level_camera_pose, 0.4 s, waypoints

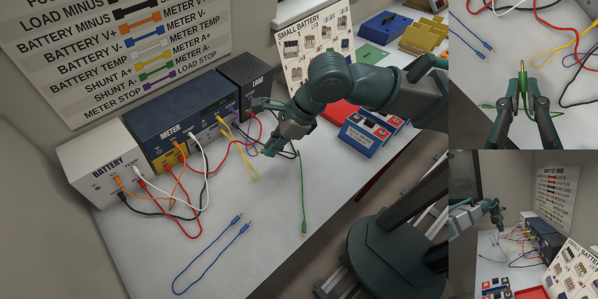R 88 492 371, -37 93 1, 5 0 100, 11. Base. Camera 700, -5 80 60, 100 6 0
R522623343463593501505500600011 B500500500

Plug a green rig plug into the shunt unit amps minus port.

R503622360466593516541500591000
